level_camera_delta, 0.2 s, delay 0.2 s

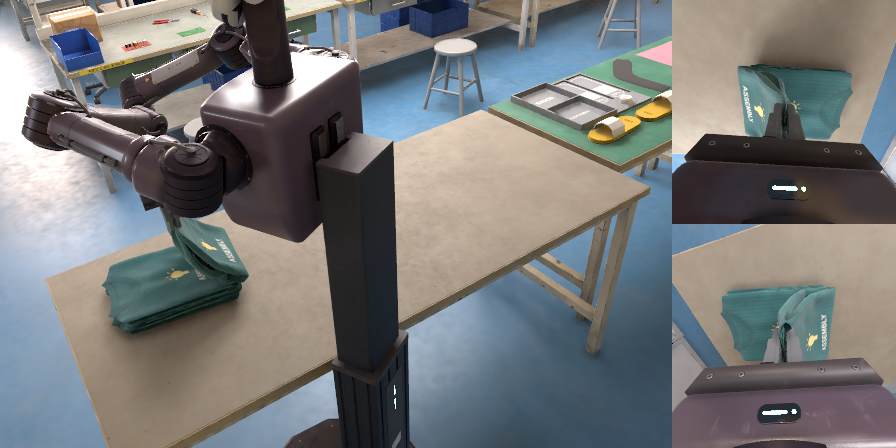R -559 855 1438, -1 100 0, 91 1 40, 6. L -473 856 1243, 5 100 2, -91 5 -40, 7. Base. Camera 1147, -4 58 81, 100 8 0

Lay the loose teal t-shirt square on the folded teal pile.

R485509494500500499494 L486509494500500499500 B500500500
